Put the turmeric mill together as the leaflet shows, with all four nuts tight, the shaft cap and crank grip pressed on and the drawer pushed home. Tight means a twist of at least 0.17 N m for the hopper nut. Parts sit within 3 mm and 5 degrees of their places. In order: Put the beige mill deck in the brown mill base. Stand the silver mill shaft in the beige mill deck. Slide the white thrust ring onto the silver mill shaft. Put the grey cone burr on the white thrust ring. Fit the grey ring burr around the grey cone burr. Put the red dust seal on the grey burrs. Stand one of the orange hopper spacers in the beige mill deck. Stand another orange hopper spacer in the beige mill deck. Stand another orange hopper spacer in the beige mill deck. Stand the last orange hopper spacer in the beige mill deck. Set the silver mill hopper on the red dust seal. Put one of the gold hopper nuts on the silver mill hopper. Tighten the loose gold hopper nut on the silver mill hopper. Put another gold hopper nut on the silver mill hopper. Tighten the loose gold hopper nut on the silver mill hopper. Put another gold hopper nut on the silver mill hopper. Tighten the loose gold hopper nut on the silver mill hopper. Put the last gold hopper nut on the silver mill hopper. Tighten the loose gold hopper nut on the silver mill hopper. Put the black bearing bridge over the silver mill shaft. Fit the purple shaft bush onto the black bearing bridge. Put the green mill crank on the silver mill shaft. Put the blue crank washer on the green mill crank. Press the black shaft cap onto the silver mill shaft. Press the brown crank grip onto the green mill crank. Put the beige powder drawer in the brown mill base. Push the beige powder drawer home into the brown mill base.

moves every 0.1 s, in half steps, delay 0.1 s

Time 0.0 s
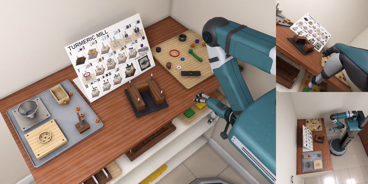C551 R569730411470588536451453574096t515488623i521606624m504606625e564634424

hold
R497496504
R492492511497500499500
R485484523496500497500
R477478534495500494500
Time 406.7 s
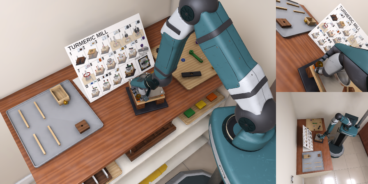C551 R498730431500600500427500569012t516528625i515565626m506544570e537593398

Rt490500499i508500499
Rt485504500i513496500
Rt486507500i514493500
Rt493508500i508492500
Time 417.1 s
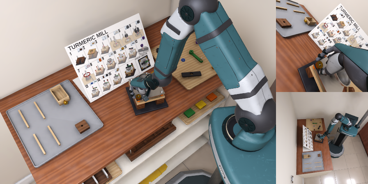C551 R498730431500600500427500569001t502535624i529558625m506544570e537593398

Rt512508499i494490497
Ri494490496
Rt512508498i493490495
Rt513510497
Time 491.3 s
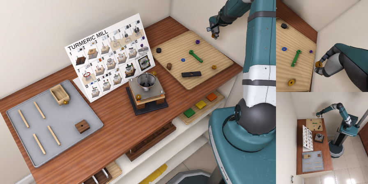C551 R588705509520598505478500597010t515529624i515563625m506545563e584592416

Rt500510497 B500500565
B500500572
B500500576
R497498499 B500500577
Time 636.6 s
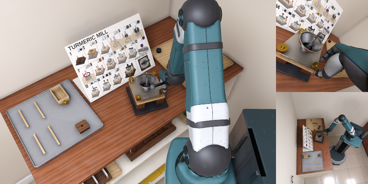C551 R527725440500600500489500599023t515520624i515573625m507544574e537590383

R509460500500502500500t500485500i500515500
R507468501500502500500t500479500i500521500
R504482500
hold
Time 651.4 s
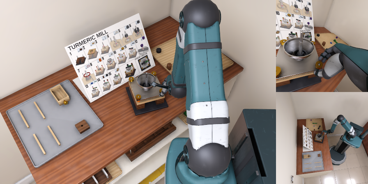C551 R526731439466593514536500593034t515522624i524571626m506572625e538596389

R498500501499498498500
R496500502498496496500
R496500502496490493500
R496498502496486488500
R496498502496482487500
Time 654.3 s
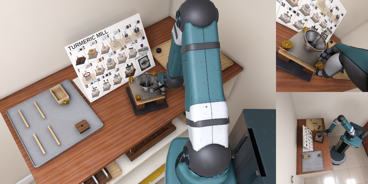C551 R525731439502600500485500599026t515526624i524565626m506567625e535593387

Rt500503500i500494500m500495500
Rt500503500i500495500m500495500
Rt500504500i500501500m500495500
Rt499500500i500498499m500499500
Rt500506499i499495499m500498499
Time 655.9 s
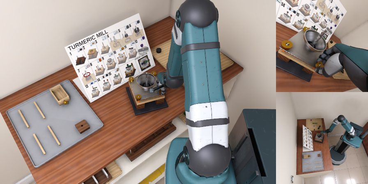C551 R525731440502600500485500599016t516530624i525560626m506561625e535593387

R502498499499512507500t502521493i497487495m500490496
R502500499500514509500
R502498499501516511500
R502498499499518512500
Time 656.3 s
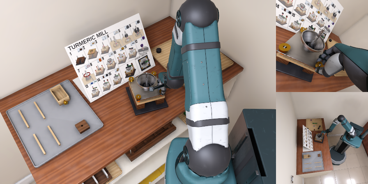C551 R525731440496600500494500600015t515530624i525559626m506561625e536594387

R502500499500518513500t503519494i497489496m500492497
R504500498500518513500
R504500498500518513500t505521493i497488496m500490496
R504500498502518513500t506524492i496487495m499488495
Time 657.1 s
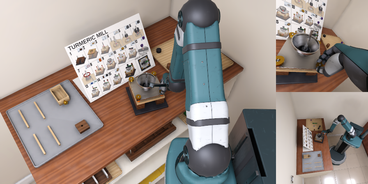C551 R525731439478597504519500598008t514534623i524557625m506559624e537595388

Rt503523491i498487495
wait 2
Rt504520493i497490496m500491496
Rt503515495i497492497m500493497
hold
Rt503517494
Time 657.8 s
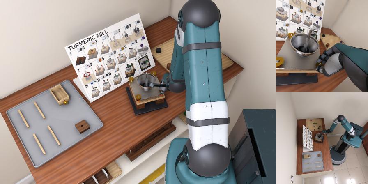C551 R525731439478597504520500598008t514534623i524556625m506558624e537595388

Rt504520493i497489496m500492497
Rt504522491i497488495m500490496
Rt504523490
Rm499489495
Rt504521492m499491496
Rt504524491i497486495m499488495
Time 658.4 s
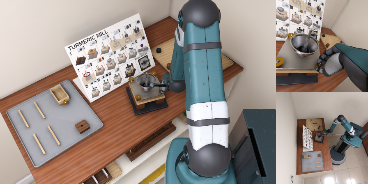C551 R525731439478597504519500598008t514535623i524557625m506558624e537594388

hold
Rt503518494i498489496m500491496
Rt501508498i499496499m500497499
Rt500499500i500501500m500501500
Rt500498500i500503500m500503500
Rt500496500i500506500m500505500
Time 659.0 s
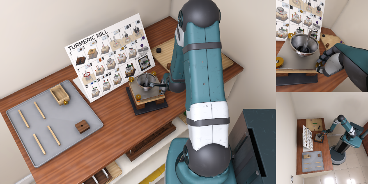C551 R526731439478597505520500598012t514532624i524558626m506559625e537594388

Rt501488500i500512500m500513500
Rt501488500i499515499m500513500
Rt501493500i500510499m500508500
Ri500504499
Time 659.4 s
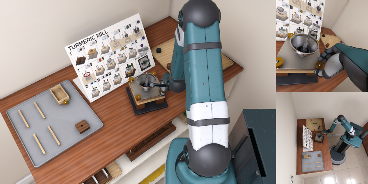C551 R526731439478597505520500598036t514521624i524572625m506572625e537595388

hold
Ri500499501
Rt501500501m501500501
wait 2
R500500500499498498500
R500500500499492494500
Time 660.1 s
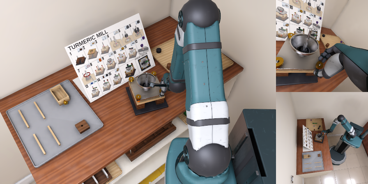C551 R526731439478598504519500598035t515521625i524572626m507572626e537594388

R498498501498488492500
R498498501499486489500
R499500503498482487500
R499500503499480485500
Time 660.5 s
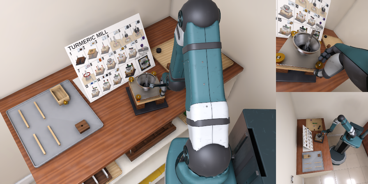C551 R526731440486599501509500600035t515521625i524572626m507572626e537594388

R498500501499480485500
R497498499500480487500
R497498499500482487500
R497500499501484488500
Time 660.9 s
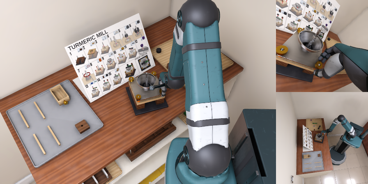C551 R526730440496600500494500600035t515522625i524572626m507572626e536593387

R498500501502486490500
R498500501501488493500
R500500500500492496500
hold
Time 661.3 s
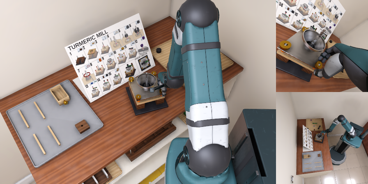C551 R526731440502600501486500599035t515522625i524572626m507572626e536593387

R500500500
R500500500500500500500t500501500m500499500
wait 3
Rt500503499i500497499m500498499
R497500499t500507499i500495499m500496499
Rt500505500i500494500m500494500
hold
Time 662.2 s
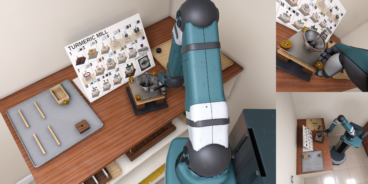C551 R526731440502600501485500599025t515527624i524567625m507567625e535593387

Rt500498500i500496500m500496500
Ri500494500m500495500
Ri500494500m500495500
Ri500495500m500495500
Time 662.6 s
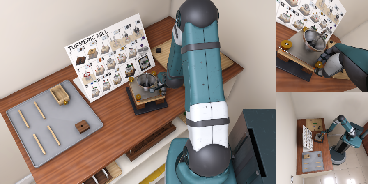C551 R526731440502600501485500599022t515525624i524562626m507562626e535593387

Rt500503500i500498499m500499499
Rt500508499i499496498m499497498
Rt501514497i499494497m499495497
Rt501515496i498492497m499493497
Ri498491497m500492497
hold
hold
Rm500494498
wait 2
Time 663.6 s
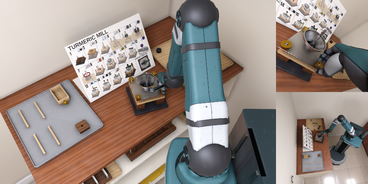C551 R526731440502600501485500599016t515529624i524561625m506559625e535593387

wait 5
Rt501520494i498487496m499490496
Rt501522493
Rt501523492i498486495m499489495
R500500500499504503500t502523492
R502500499499510507500
R502500499498514510500
R502500499498514510500
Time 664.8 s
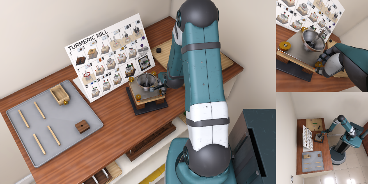C551 R526731440498600500492500600015t515529624i524561625m505559625e536594387

R502500499498514510500
R502500499500514509500
R502500499500514509500
R502500499500514509500
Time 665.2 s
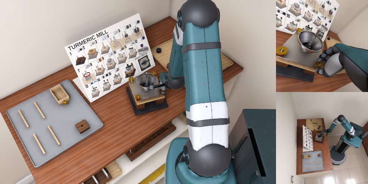C551 R526731440491600500502500600015t514530624i525560625m505559625e536594387

hold
hold
hold
hold
hold
hold
Rt505522492i497486495
hold
hold
hold
hold
hold
Rt506523492
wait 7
R502500499501508506500t506524492i496485494
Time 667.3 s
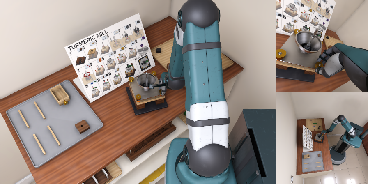C551 R526731440488599500505500600015t514530624i525560625m505559625e536594387

R502500499501514511500t507525491i496484494
R502500499502516513500
R504500498501516511500
R504500498501516511500
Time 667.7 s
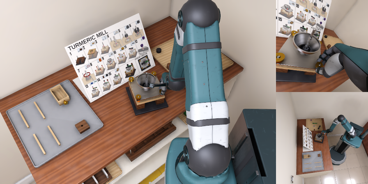C551 R526731440482598503514500599015t514530624i524560625m505560625e537594388

R504500498503514510500
hold
R502500499501504502500
hold
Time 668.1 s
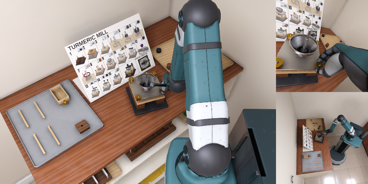C551 R526731440477597505521500598015t513530624i524559625m505560625e537595388

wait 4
Rt509525490i496484493
hold
hold
Rt509526490i497483493m500487495
Rt506523492i498485494m500490497
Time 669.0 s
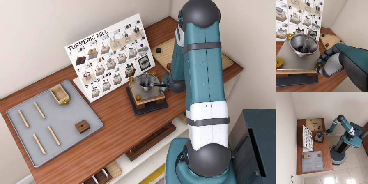C551 R526731439477597505521500598009t516533623i523558625m505557624e537595388

hold
Rt500523491i498488495m500489495
hold
hold
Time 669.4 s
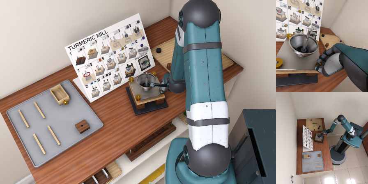C551 R526731439477597505521500598008t518534623i524557625m505556624e537595388

Rt501524491i496487496
hold
Rm500489495
hold
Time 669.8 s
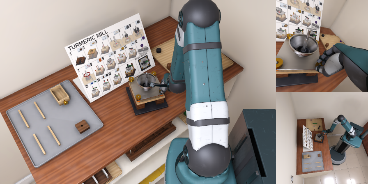C551 R526731439477597505522500598008t516533624i523557626m506556624e537595388

Rt501516495i499491497m500492497
Rt500504499i500498499m500498499
Rt500498500i500505500m500504500
Rt500496500i499508500m500506500
Rt500489500i500511500m500512500
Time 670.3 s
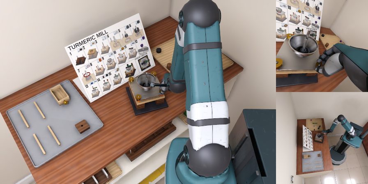C551 R526731440477597505522500598014t516531624i524561626m506559624e537595388

Rt500486500i500514499m500516500
Rt500492501i500509500m500511501
Rt499497500
hold
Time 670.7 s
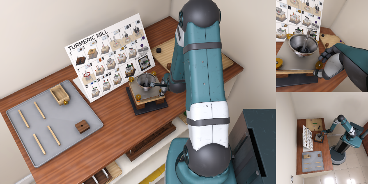C551 R526731440477597505522500598037t515521624i523573626m507573625e537595388

Rt500501500m501500500
Rt500501500
hold
R500498500500500500500
R500494500499498498500
R502490499500496496500
R504484500501492493500
R507478501501488488500
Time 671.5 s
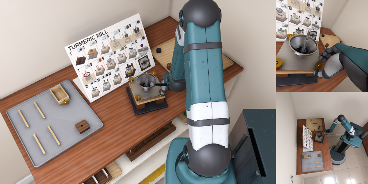C551 R526729439478598505519499598037t515521624i523573626m507573625e537593387

R512472501499484485500
R514470502496484484500
R515476504496484487500
R513484503496488488500
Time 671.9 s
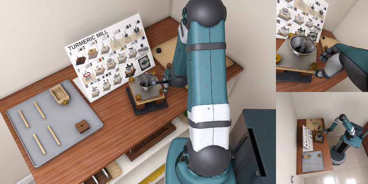C551 R529724440488599502508499600037t515521624i523573626m507573625e539588382

R507492501
R503498501499498498500
hold
R500500500
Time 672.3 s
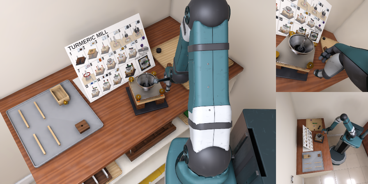C551 R531722440492600500504500600037t515521624i523573626m507573625e539587381

R502500504
R507500510
R516502519501500497500t500499500m500501500
R528504531500500496500
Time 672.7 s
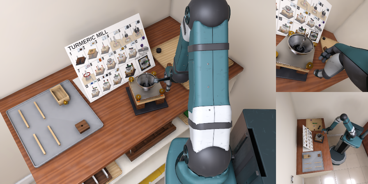C551 R532722441493600500504500600037t515521624i523573626m507573625e540588382

R540508545499502494500t500498500i500502500m500502500
R553510557501502493500
R560512566500502491500t500498500i500503500m500502500
R563516569500502491500t500498500
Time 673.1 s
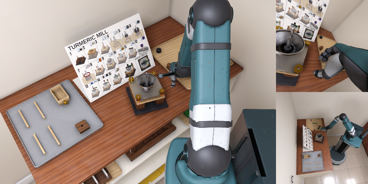C551 R541724452497600500505500600040t515519624i523575626m507575625e545592386

R561522568500500491500t500497500m500502500
R558528567501500493500t500498500
R558532567501502493500t500498500i500502500m500502500
R556534568501502493500
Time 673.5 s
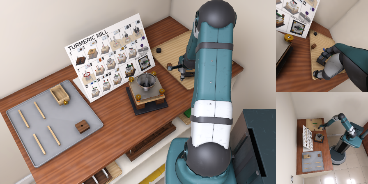C551 R553729466503600499506500600044t515517624i523576626m507577625e550602394

R555534566t500498500
R549536558502500495500
R539534548t500499500
R528532535501502497500
